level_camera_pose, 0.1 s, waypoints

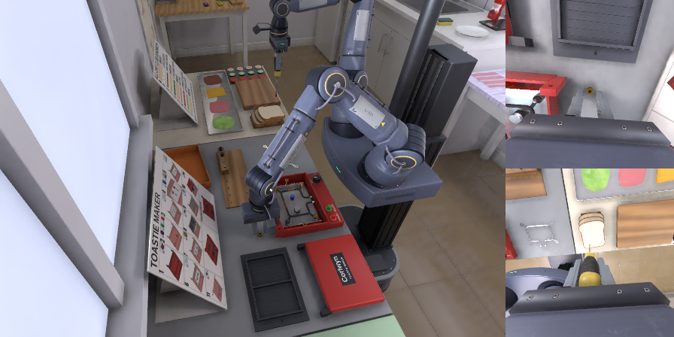R 96 581 1238, 0 100 0, -20 0 98, 29. L 17 842 603, -1 100 0, -98 -1 -20, 24. Base. Camera 1691, -1 69 73, 100 1 0
R524645559500600500480500598029 L504710401499600500402499480024 B500500500

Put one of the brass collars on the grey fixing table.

R524645559500600500482500598000 L505699401500600500402500479024
